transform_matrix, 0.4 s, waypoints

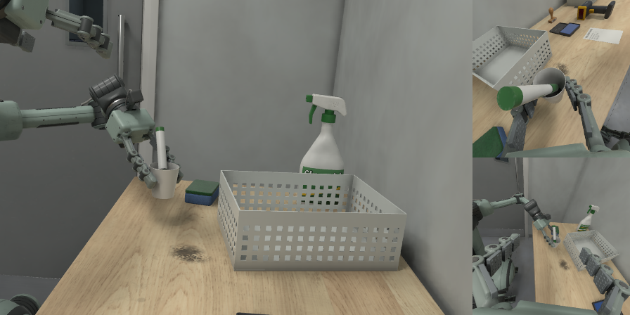R 443 -195 351, 26 87 -42, 96 -28 2, 116. L 558 10 111, 59 -56 -58, -69 -72 0, 52. Camera 684 -923 393, 2 97 -24, 100 0 8
right matrix: 0.099 0.961 0.260 0.443 0.404 -0.277 0.872 -0.195 0.909 0.019 -0.416 0.351; gripper: 0.116
left matrix: 0.415 -0.690 0.593 0.558 -0.401 -0.724 -0.562 0.010 0.817 -0.005 -0.576 0.111; gripper: 0.052

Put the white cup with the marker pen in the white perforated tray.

right matrix: 0.099 0.961 0.260 0.443 0.404 -0.277 0.872 -0.196 0.909 0.018 -0.416 0.351
left matrix: 0.460 -0.586 0.667 0.611 -0.336 -0.810 -0.480 0.006 0.821 -0.004 -0.570 0.184; gripper: 0.048
